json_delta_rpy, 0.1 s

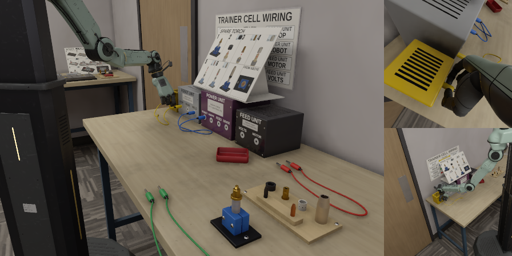R 603 -313 40, 43 4 -90, -73 -57 -37, 1, tips 21 42 128, 27 69 130, 8 54 76, -14 52 67. Base. Camera -944 -656 430, 94 13 -32, 13 -99 -1

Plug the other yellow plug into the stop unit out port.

{"arm": {"position": {"x": 0.3, "y": -0.7, "z": 0.3}, "grip": 0.00}}
